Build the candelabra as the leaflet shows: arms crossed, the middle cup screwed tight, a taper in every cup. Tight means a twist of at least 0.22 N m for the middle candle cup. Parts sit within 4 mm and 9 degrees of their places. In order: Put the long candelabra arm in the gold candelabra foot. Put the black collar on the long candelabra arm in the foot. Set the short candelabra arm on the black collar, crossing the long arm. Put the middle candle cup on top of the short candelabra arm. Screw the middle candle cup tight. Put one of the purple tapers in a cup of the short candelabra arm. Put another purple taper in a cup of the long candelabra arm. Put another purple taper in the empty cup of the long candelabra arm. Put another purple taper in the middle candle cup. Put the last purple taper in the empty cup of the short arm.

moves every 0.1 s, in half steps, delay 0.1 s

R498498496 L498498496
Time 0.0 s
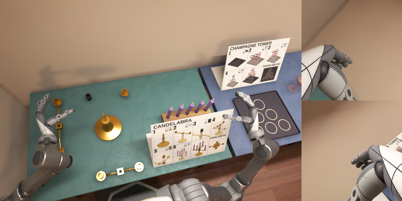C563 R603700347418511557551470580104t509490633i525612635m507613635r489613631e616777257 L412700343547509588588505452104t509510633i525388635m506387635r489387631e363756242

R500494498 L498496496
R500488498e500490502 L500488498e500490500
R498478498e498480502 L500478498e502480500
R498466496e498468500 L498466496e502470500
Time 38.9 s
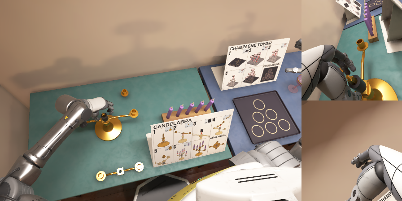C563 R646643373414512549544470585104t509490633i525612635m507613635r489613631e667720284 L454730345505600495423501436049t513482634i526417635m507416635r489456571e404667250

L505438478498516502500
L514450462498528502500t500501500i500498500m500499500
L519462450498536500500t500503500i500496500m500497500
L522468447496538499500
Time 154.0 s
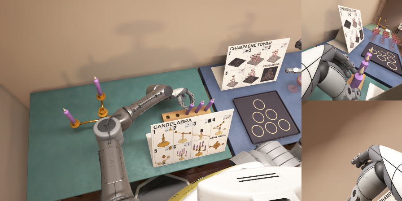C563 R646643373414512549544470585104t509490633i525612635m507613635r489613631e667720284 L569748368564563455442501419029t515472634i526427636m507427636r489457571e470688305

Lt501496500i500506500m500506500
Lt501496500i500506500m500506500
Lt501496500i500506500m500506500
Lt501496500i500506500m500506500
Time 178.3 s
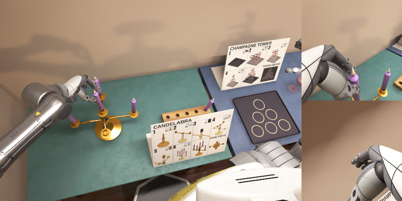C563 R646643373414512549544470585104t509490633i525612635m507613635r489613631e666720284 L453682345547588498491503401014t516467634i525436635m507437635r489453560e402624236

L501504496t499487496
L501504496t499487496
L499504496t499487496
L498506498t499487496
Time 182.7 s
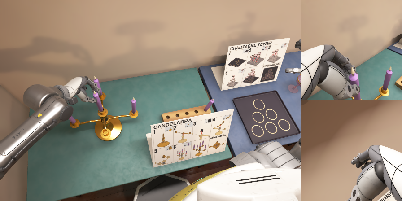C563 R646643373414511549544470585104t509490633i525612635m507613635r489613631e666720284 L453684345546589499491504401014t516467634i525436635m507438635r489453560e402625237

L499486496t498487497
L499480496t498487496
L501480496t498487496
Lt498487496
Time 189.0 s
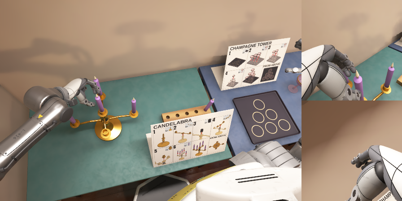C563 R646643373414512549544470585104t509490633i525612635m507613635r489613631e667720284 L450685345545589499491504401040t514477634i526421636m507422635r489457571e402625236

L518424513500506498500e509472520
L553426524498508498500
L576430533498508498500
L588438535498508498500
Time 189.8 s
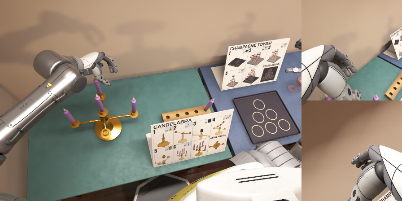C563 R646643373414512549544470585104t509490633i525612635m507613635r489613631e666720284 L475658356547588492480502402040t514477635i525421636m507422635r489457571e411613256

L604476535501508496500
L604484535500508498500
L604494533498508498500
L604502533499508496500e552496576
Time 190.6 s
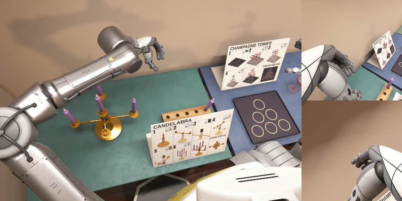C563 R646643373414512549544470585104t509490633i525612635m507613635r489613631e667720284 L520657370549586484468500405040t514477635i525421636m507422635r489457571e433610286

L600540524501508496500
L598548524501508496500e568526564
L594554521501508496500e568530560
L590558519501508496500e569538558
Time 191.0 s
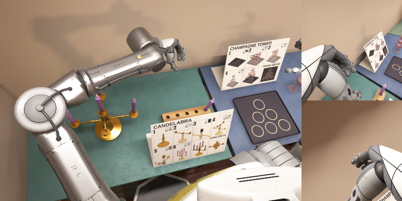C563 R646643373414512549544470585104t509490633i525612635m507613635r489613631e667720284 L541666376549584480462500408040t514477635i525421636m507422635r489457571e447615300

L587564516501508496500e567546554
L583572514501508496500e568552550
L577578511500508498500
L573582510500508498500
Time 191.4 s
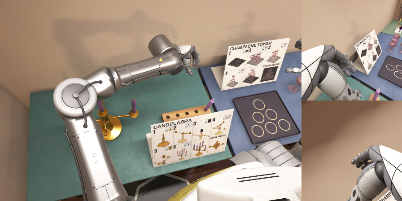C563 R646643373414512549544470585104t509490633i525612635m507613635r489613631e667720284 L560680379550583475456500410040t514477635i525421636m507422635r489457571e460626309

L570586508501508496500
L566590505501506496500
L561594500501506496500e561574523
Re499502504 L555598498501508496500e562580517
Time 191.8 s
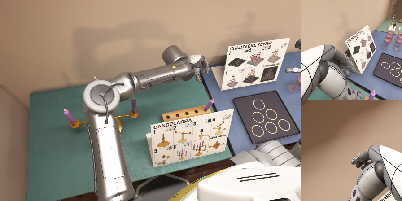C563 R646643373414512549544470585104t509490633i525612635m507613635r489613631e667720284 L573695381550582472451500413040t514477635i525421636m507421635r489457571e470637314

L551600497498508498500
L547600497500508498500
L541602494500508498500
L536598491500506498500
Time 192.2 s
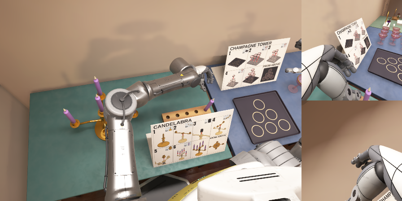C563 R646643373414512549544470585104t509490633i525612635m507613635r489613631e667720284 L586719381549581467444500417040t514477635i525421636m507422635r489457571e485660316

L528578490500504498500
L517552492500504498500
L507524495
L501506496e514500500
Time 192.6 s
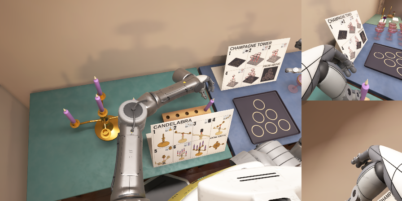C563 R646643373414512549544470585104t509490633i525612635m507613635r489613631e667720284 L591734379549579464441500419040t514477635i525421636m507422635r489457571e492672315

Le508492501
hold
hold
L512516490502498500500
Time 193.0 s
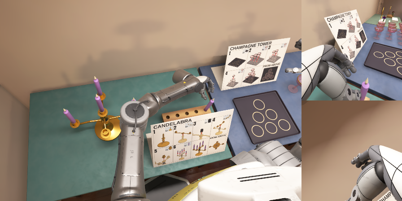C563 R646643373414512549544470585104t509490633i525612635m507613635r489613631e666720284 L591734379549580464441500419040t514477635i525421636m507422635r489457571e492670315

L523536481
L527544478
L525540479500498502500t501497500i500502500m500502500
L523536481t501494500i500506500m500505500
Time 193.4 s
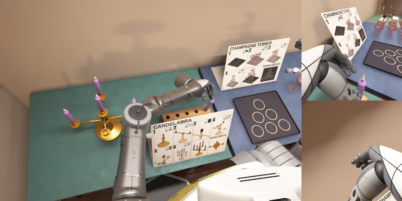C563 R646643373414511549544470585104t509490633i525612635m507613635r489613631e666720284 L595741376549580465442500419040t514477635i525421636m507422635r489457571e497675314

L519532482t501494500m500505500
L512518486t501495500i500506500m500505500
Lt501495500i500506500m500505500
Lt501495500i500506500m500505500
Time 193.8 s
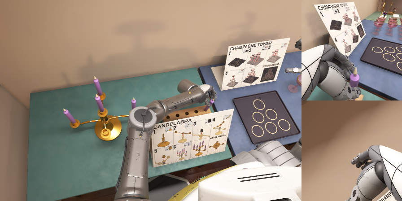C563 R646643373414512549544470585104t509490633i525612635m507613635r489613631e666720284 L599747374549580465442500418027t515471634i526428636m507427635r489457571e499677313

Lt501495500i500506500m500505500
Lt501495500i500506500m500505500
Lt501495500i500506500m500505500
L499494496t500498499i500502499m500501499
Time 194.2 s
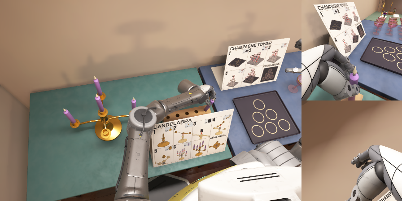C563 R646643373414512549544470585104t509490633i525612635m507613635r489613631e666720284 L599747374549580466442500418016t516466635i526435636m507433636r489457571e499677313

L499476496t501493498i499503499m500502499r500500499
L499456496t501488496i499505498m499504498r500500497e492468511
L499446496t501485496i499506498m499506498e490460513
L499450496t501487496i499507497r500500497e491468509
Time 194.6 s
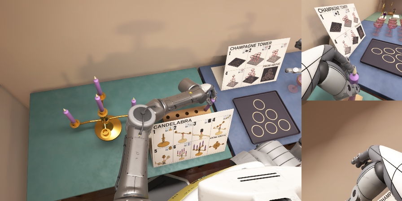C563 R646643373414511549544470585104t509490633i525612635m507613635r489613631e666720284 L599741374549580466443500418015t516465634i526435636m507434635r489457569e497671315

L501468496t501487496i499508497m500507497r500500497e499484504
Lt501487496r500500497e506498501
Lt501487496r500499497
Lt501487496i498507498r500499497
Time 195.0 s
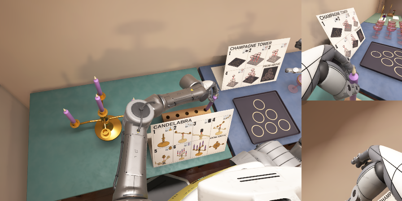C563 R646643373414511549544470585104t509490633i525612635m507613635r489613631e666720284 L599736374549580466443500418014t516465634i526436635m507434635r489457566e496669315

L495494493t501487496r500499497
L481478489t501487496r500499497
L464456483500498500500t501487496
L443438474500496500500t501487496r500499498e423446503
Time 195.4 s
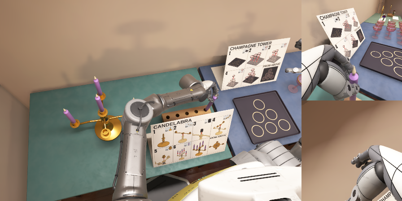C563 R646643373414511549544470585104t509490633i525612635m507613635r489613631e666720284 L598735374549580466443500418014t516465634i526436635m507434635r489455562e494667316

L430426468502496500500t501487496r500498499e406440497
L420426462502496500500t501487496e404434491
L419428460500496500500t501487496
L415434460498496500500t501487496
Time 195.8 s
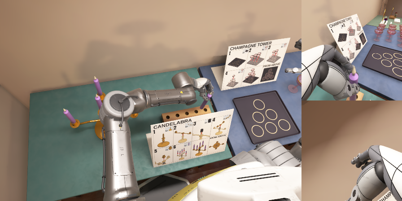C563 R646643373414511549544470585104t509490633i525612635m507613635r489613631e666720284 L584721369550581469445501416014t516465634i526436635m507434635r489453560e475653316

L413440457500496500500t501487496
L409444457500496502500t501487496
L405448456498496502500t501487496
L405454456498496500500t501487496e420450452
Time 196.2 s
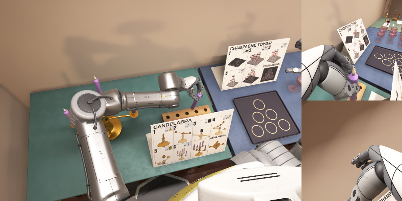C563 R646643373414511549544470585104t509490633i525612635m507613635r489613631e666720284 L566709362550581471449501414014t516465634i526436635m507434635r489453561e454644309

L403458456500498500500t500487496
L403462454500498502500t500487496
L402462454500496502500t500487496
L400468453500496502500t500487496
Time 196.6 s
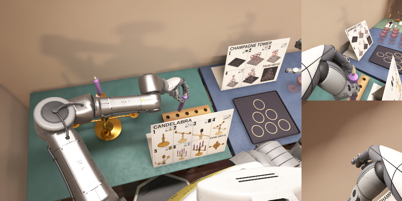C563 R646643373414511549544470585104t509490633i525612635m507613635r489613631e667720284 L544699353551582473452501412014t516465634i526436635m507434635r489453561e432634294

L397470455500496502500t500487496e436450424
L399474455500496502500t500487496e444450423
L399476455500496502500t500487496
L397480455t500487496
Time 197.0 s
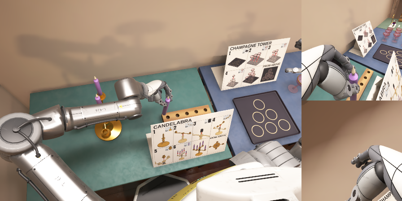C563 R646643373414511549544470585104t509490633i525612635m507613635r489613631e666720284 L522693345551582476456502410014t516465634i526436635m507434635r489453561e418625277

L397482455500498502500t500487496
L398484453500496502500t500487496
L395484455500496502500t500487496
L395486455500496502500t500487496e463508406
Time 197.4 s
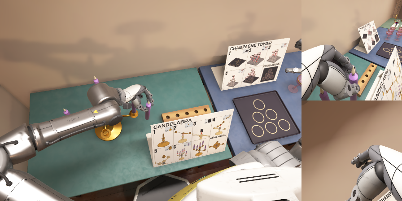C563 R646643373414511549544470585104t509490633i525612635m507613635r489613631e666720284 L504690337552583478458502409014t516465634i526436635m507434635r489453561e410624262

L395486455500496502500t500487496e469506405
L395488455500496502500t500487496e475510408
L395490455500496502500t500487496e480514410
L395490455t500487496e486510415
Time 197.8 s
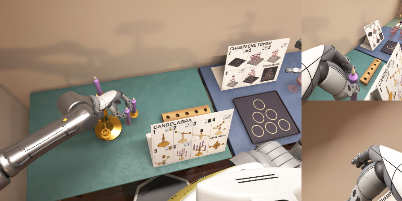C563 R646643373414511549544470585104t509490633i525612635m507613635r489613631e666720284 L480687328552583481462502408014t516465634i526436635m507434635r489453561e402626237

L401490458500498502500t500487496
L418492466500498502500t500487496
L441494474t500487496
L468496485498500500500t500487496
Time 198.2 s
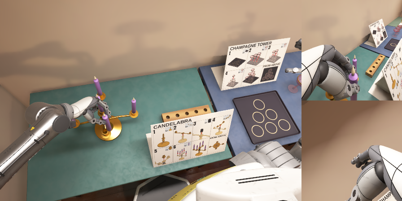C563 R646643373414511549544470585104t509490633i525612635m507613635r489613631e666720284 L463686321551584482464502407014t516465634i526436635m507434635r489453561e400627225

Lt499487496
Lt499487496
Lt499487496
Lt499487496
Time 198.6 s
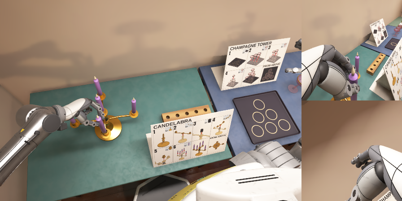C563 R646643373414512549544470585104t509490633i525612635m507613635r489613631e666720284 L459685320552584482464502407014t516465634i526436635m507434635r489453561e400627223

Lt499487496
L501500496502498502500t499487496
L504502499t499487496
L504506499502498502500t499487496
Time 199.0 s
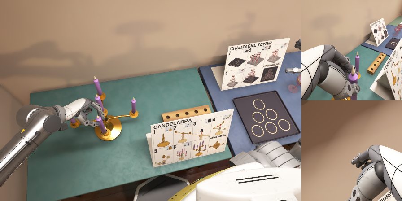C563 R646643373414512549544470585104t509490633i525612635m507613635r489613631e666720284 L459686320551584483465502406014t516465634i526436635m507434635r489453561e400627222

L502508498t499487496
L500508498t499487496
L500506498t499487496
Lt499487496
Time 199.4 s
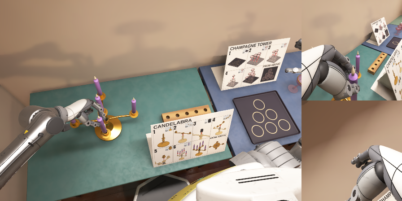C563 R646643373414512549544470585104t509490633i525612635m507613635r489613631e666720284 L459687320550585483465502406014t516465634i526436635m507434635r489453561e400628223

Lt499487496
Lt499487496
Lt499487496
Lt499487496
Lt499487496
Lt499487496
Lt499487496
L500498498t499487496
Lt499487496
Lt498487496
Lt498487496
Lt498487496
L501500496t498487496
Lt498487496
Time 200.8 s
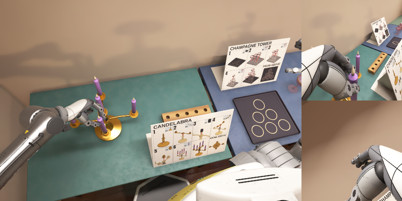C563 R646643373414512549544470585104t509490633i525612635m507613635r489613631e666720284 L459688320550585483465502406014t516465634i526436635m507434635r489453561e400628223

L500502498500500498500t498487496
L500504498t498487496
L500506498t498487496
L501506496t498487496
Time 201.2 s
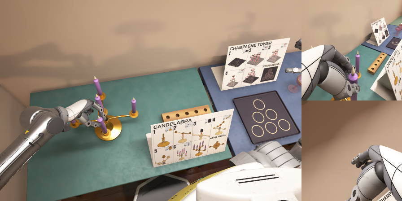C563 R646643373414512549544470585104t509490633i525612635m507613635r489613631e666720284 L459688320551584483465502406014t516465634i526436635m507434635r489453561e400628223

L501508496t498487496
L501508496t498487496
Lt498487496
Lt498487496
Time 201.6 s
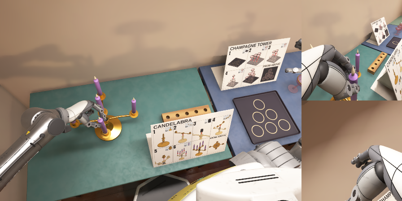C563 R646643373414512549544470585104t509490633i525612635m507613635r489613631e666720284 L459690320551584483465502406014t516465634i526436635m507434635r489453561e400629223

L500500498t498487496
Lt498487496
Lt498487496
Lt498487496
L499506496t498487496
L499518496t498487496
L500526498t498487496
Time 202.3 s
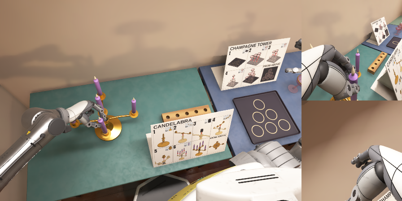C563 R646643373414512549544470585104t509490633i525612635m507613635r489613631e666720284 L459692320551584483465502406014t516465634i526436635m507434635r489453561e400630224

L500520498t497487496
L500512498t497487496
Lt497487496
Lt497487496
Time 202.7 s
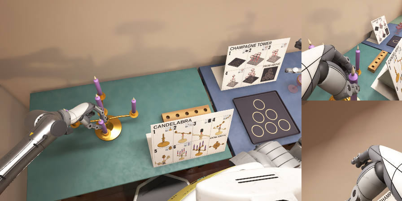C563 R646643373414512549544470585104t509490633i525612635m507613635r489613631e666720284 L459695320551584483465502406014t516465634i526436635m507434635r489453561e399632224

Lt497487496
Lt497487496
Lt497487496
Lt497489497i499506499m500506498
Lt499495499i500503499m500503499
Lt500501500i500500499m500499500
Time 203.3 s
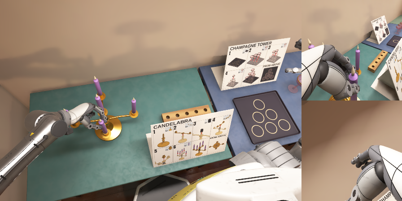C563 R646643373414512549544470585104t509490633i525612635m507613635r489613631e666720284 L459696320551584483465502406014t516465634i526436636m507434635r489453561e399632224

Li500499500
Lm500499500
Lt500500499i500499500m500499500
Lt500501500i500498500m500498500
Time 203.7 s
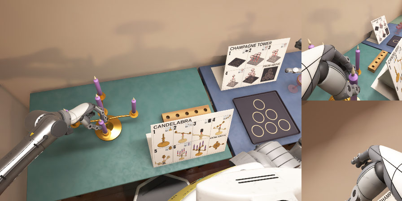C563 R646643373414512549544470585104t509490633i525612635m507613635r489613631e666720284 L459696320551584483465502406017t516467634i526435636m507433635r489453561e399632224

Lt499506500i500493500m500494500r500501502
Lt499509500i500490500m500492500r500502505
Lt499509500i500489500m500491500r500503507
Lr500502507
